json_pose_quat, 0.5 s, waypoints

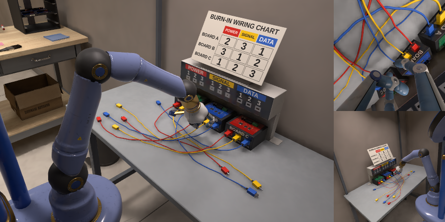R 599 -58 938, 53 8 -84, 83 13 54, 33, tips 0 28 102, 19 11 147, -20 11 146. Base. Camera -133 -618 1569, 59 61 -53, 73 -68 3
{"arm": {"position": [0.599, -0.058, 0.938], "rotation": [0.184, 0.626, 0.728, 0.210], "gripper": 0.033, "thumb": [0.000, 0.028, 0.102], "index": [0.019, 0.011, 0.147], "middle": [-0.020, 0.011, 0.146]}, "base": [0.000, 0.000, 0.000]}

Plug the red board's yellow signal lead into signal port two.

{"arm": {"position": [0.504, 0.044, 0.983], "rotation": [0.111, 0.394, 0.877, 0.253], "index": [0.020, 0.011, 0.147]}}
